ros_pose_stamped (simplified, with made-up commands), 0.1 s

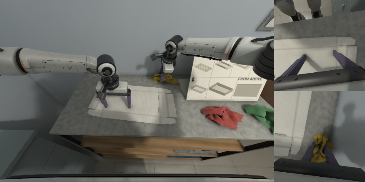R 649 -167 931, 28 0 -96, 96 -3 28, 40. L 434 106 909, 1 0 -100, 3 100 0, 120. Base. Head 0 49. Camera 148 0 1355, 66 0 -75, 0 -100 0
right_pose: {position: {x: 0.6491, y: -0.1670, z: 0.9311}, orientation: {x: 0.709, y: 0.691, z: 0.099, w: 0.100}}
right_gripper: {position: 0.0402}
left_pose: {position: {x: 0.4338, y: 0.1065, z: 0.9088}, orientation: {x: 0.014, y: 1.000, z: 0.000, w: 0.006}}
left_gripper: {position: 0.1197}
base: {forward: 0.0000, left: 0.0000, turn_left: 0.000}
head: {pan: 0.000, tilt: 0.848}

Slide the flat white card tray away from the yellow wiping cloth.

right_pose: {position: {x: 0.6481, y: -0.1670, z: 0.9361}, orientation: {x: 0.709, y: 0.691, z: 0.099, w: 0.100}}
left_pose: {position: {x: 0.4302, y: 0.1075, z: 0.9008}, orientation: {x: 0.014, y: 1.000, z: 0.000, w: 0.000}}
left_gripper: {position: 0.1201}
base: {forward: 0.0001, left: 0.0000, turn_left: 0.000}
head: {pan: 0.003, tilt: 0.847}
